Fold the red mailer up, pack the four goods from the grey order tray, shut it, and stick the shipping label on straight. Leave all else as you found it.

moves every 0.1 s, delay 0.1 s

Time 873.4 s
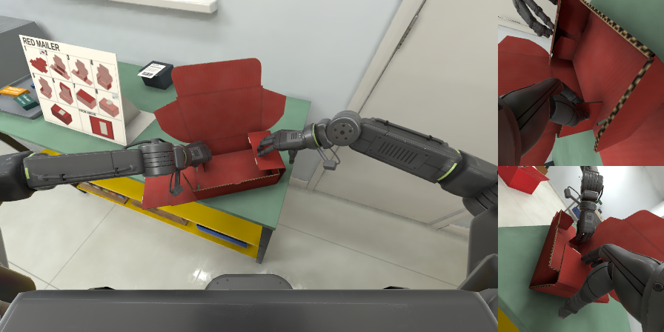C555 R520610336475595517404473510080t513488603i518589604m503590605r489590602l476588586e610572282 L460620340473586544413497452000t512466604i518457606m504457605r490458602l477460590e386562282 E500554

R500504508502482509500
R499504508501482508500
R498504508501483508500
R498503507501485507500
R499502505501489505500
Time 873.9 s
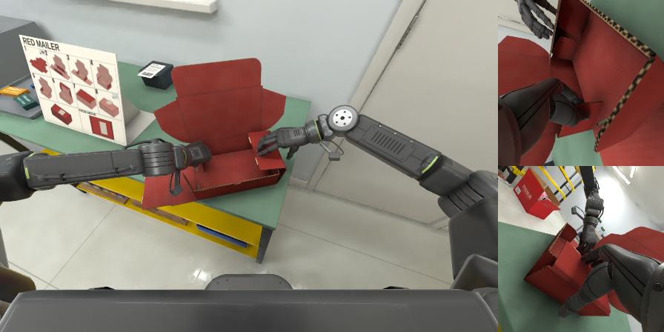C555 R519611340459591511409461485080t513488603i518589604m503590605r489590602l476588586e605579284 L460620340472586544413497452000t512466604i518457606m504457605r490458602l477460590e386562282 E500554

R499501502501493503500
hold
hold
hold
hold
R498499499500500500500t499507502i500495501m500494500r500494500l500496502 Lr500502499l502503499
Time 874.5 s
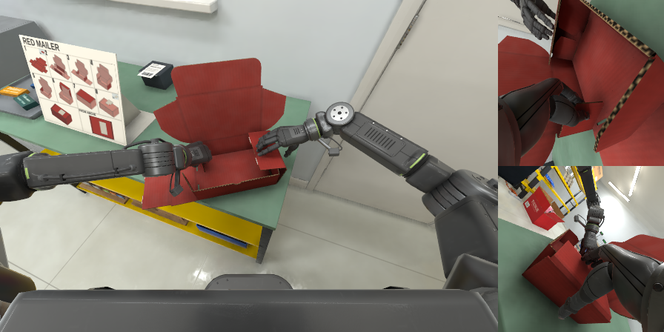C555 R519612341454588507413457475080t513488603i518589604m503590605r489590602l476588586e602581286 L460620340472586544413497452000t512466604i518457606m504457605r490458602l477460590e386562282 E500554

R496497498499500501500t499512502i500489501m500488500r500488500l500492504
R493495498499499502500t499512501i500489501m500488500r500488500l500492504
R492494497499498503500t500506500i500494500m500495500r500495500e497499504
R490495497500498503500t500503500i500496500m500497500r500498500l500499501
R489495498500498504500t500505501i500497500m500498500r500495500l501496502
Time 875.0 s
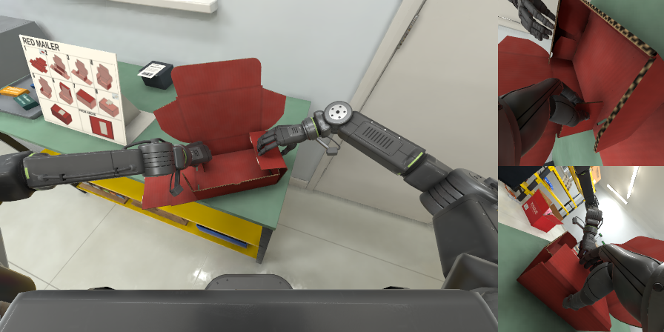C555 R517610340452587505415454475066t512499604i518579605m503578605r489579602l476579590e601581287 L460620340472586544413497452000t512466604i518457606m504457605r490458602l477460591e386562282 E500554

R490497498500499503500t501517501i500491501m500495500l501495502
R492500498499500503500t501526499i500487501m500493500
Rt501522499i500490501m500495500
R498501498500500501500t500511498i500493499m500495499r500496500l500497500
Rt499504499i500495499m500494500r500491500l500492500
